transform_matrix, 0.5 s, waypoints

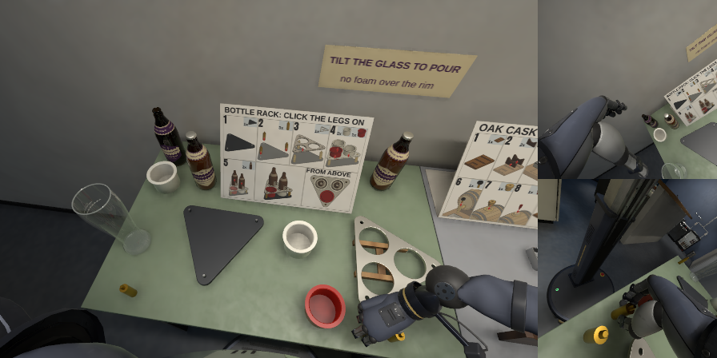R 223 -209 905, 0 0 -100, -50 87 0, 12, tips 15 32 124, 24 59 125, 6 59 125, -10 40 59, -21 40 53. L 427 361 1522, 0 0 -100, -100 0 0, 96, tips 15 12 123, 21 -106 124, 4 -106 125, -13 -107 122, -28 -104 102. Base. Head 9 54. Camera 122 11 1599, 57 9 -81, 15 -99 0
right matrix: -0.866 -0.501 -0.001 0.223 -0.501 0.866 0.001 -0.209 0.001 0.001 -1.000 0.905; gripper: 0.012; thumb: 0.015 0.032 0.124; index: 0.024 0.059 0.125; middle: 0.006 0.059 0.125; ring: -0.010 0.040 0.059; little: -0.021 0.040 0.053
left matrix: 0.000 -1.000 0.000 0.427 -1.000 0.000 0.000 0.361 0.000 0.000 -1.000 1.522; gripper: 0.096; thumb: 0.015 0.012 0.123; index: 0.021 -0.106 0.124; middle: 0.004 -0.106 0.125; ring: -0.013 -0.107 0.122; little: -0.028 -0.104 0.102
base: 0.000 0.000 0.000
head: 0.154 0.950

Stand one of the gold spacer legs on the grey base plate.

right matrix: -0.885 -0.465 0.000 0.220 -0.465 0.885 0.003 -0.169 -0.001 0.003 -1.000 0.981; gripper: 0.000; thumb: 0.016 0.034 0.123; index: 0.023 0.057 0.124; middle: 0.006 0.058 0.124; ring: -0.011 0.042 0.057; little: -0.021 0.041 0.051
base: 0.000 0.000 0.001
